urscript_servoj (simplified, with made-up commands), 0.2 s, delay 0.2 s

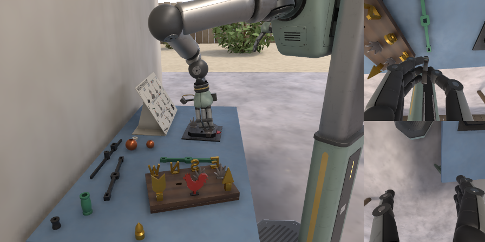R joints 133 62 -130 114 -81 17 97, 460 -371 418, 0 0 -100, 76 65 0, 126, tips 0 -75 145, 23 74 147, 0 74 147, -23 74 147. L joints 68 71 -100 129 -70 -15 -94, 286 293 182, -15 -9 -98, 53 -85 0, 5, tips 0 13 145, 23 -9 147, 0 -10 147, -23 -10 146. Torso joints 872. Base. Camera -440 1050 609, 71 -60 -36, -65 -76 -2
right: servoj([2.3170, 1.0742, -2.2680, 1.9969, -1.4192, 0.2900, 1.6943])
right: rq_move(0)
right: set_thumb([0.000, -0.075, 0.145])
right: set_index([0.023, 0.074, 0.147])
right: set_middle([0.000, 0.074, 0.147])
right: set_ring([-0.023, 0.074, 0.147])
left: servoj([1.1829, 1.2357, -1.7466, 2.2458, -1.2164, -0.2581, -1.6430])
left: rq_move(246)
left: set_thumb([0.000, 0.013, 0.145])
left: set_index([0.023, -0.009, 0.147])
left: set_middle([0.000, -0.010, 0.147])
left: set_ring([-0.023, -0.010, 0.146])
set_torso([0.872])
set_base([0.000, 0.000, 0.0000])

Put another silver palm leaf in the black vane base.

right: servoj([2.3138, 1.0764, -2.2693, 1.9980, -1.4154, 0.2861, 1.6941])
left: servoj([1.2409, 0.9471, -1.7829, 2.1975, -1.2778, -0.2594, -1.5528])
left: rq_move(255)
left: set_thumb([0.000, -0.004, 0.137])
left: set_index([0.023, -0.001, 0.143])
left: set_middle([0.000, 0.000, 0.143])
left: set_ring([-0.023, -0.002, 0.143])
set_torso([0.874])
